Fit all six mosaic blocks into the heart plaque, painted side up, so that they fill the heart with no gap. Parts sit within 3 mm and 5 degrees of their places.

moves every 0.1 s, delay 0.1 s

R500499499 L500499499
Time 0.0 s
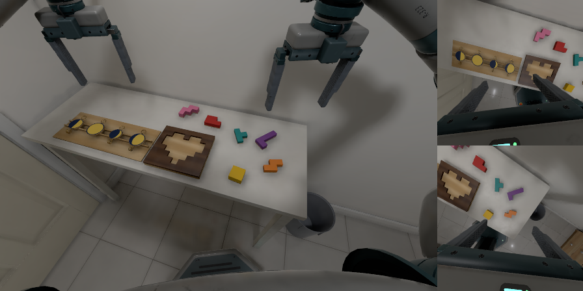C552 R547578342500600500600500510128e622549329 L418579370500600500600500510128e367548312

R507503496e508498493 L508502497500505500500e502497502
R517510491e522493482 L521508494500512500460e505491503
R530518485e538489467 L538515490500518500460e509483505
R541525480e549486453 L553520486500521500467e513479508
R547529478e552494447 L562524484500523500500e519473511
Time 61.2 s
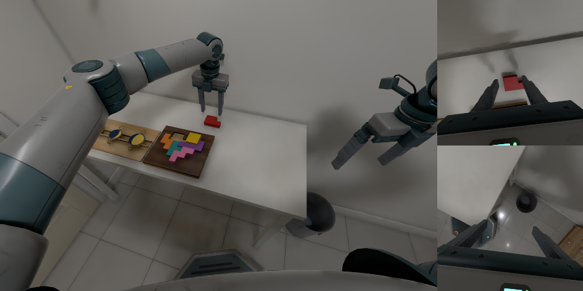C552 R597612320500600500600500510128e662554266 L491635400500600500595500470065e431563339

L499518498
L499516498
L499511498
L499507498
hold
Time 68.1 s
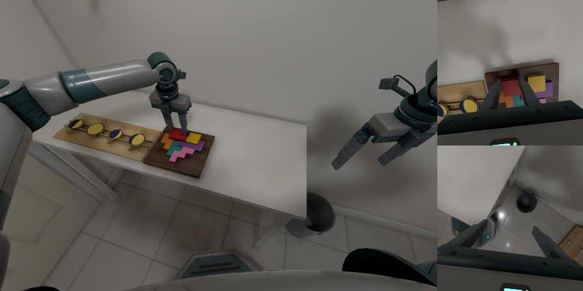C552 R595608317500600500600500510128e660550263 L456634371500600500596500472047e386562323

hold
hold
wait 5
L499500498
hold
L499502498
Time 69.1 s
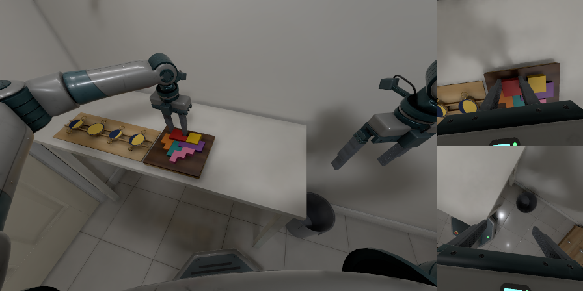C552 R595608317500600500600500510128e660550263 L456635371500600500596500472047e386563323

L499503498
L499503498
L500502499500499500515
L500501499500499500511
hold
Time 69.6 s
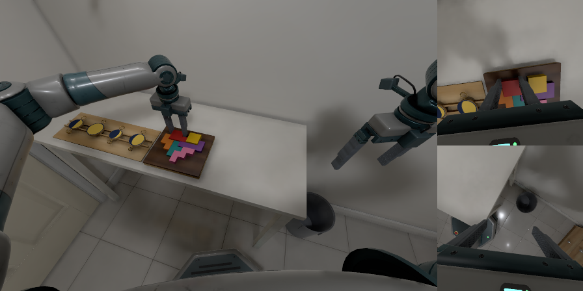C552 R595608317500600500600500510128e660550263 L456636371500600500596500472058e386563323

hold
L499498499
L499492499e500492501
L499484499
L499477499
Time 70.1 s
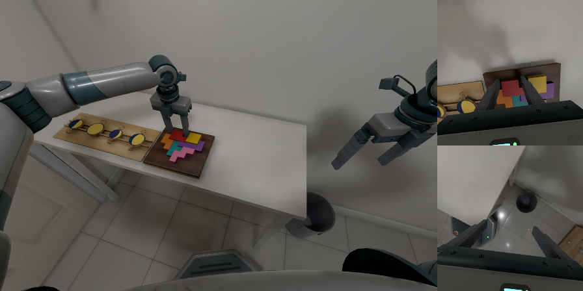C552 R595608317500600500600500510128e660550263 L456635371500600500596500473058e386563323

L499473499
L499466498
L499461497500501500500
L499453494
L501450489500501500540
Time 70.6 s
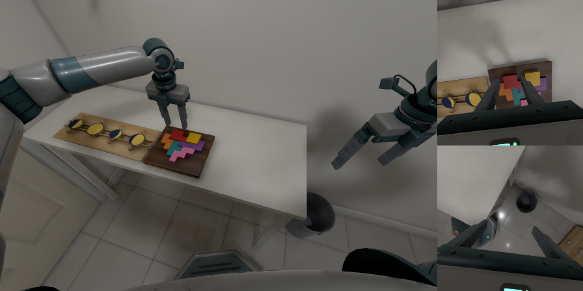C552 R595608317500600500600500510128e660550263 L456623371500600500596500472058e385556323

L504459480500500500540
L507473474500500500540
L505487477499500500524
hold
hold
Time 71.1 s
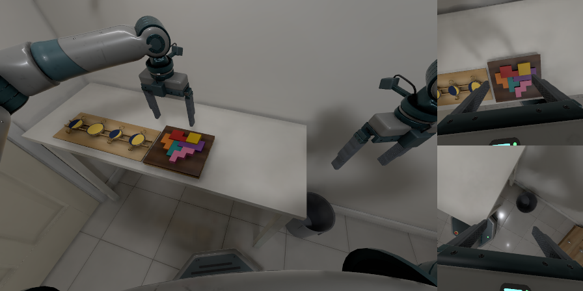C552 R595608317500600500600500510128e660550263 L458610364500600501596500472120e383549323

hold
hold
hold
hold
hold
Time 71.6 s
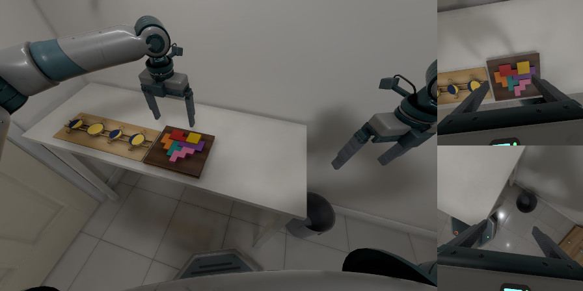C552 R595608317500600500600500510128e660550263 L458610363500600500596500472120e383549322

hold
hold
hold
hold
hold
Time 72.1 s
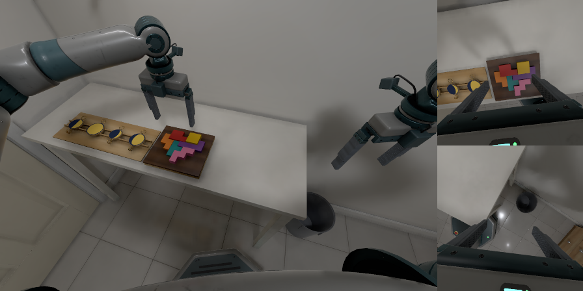C552 R595608317500600500600500510128e660550263 L458610363500600500596500472120e383549322

done
